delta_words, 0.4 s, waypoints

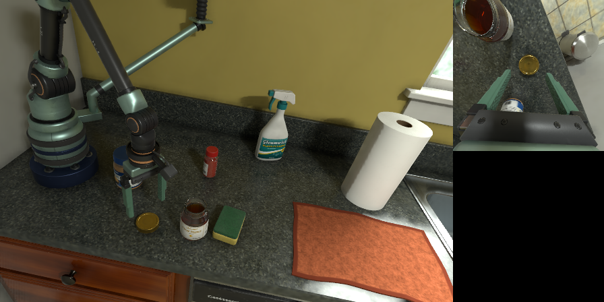R -130 508 463, 0 100 0, -70 0 -71, 76. Camera 583, 8 57 82, 99 -13 0

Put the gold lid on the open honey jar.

R right 1 down 60 near 3 tipaway 0 close 4
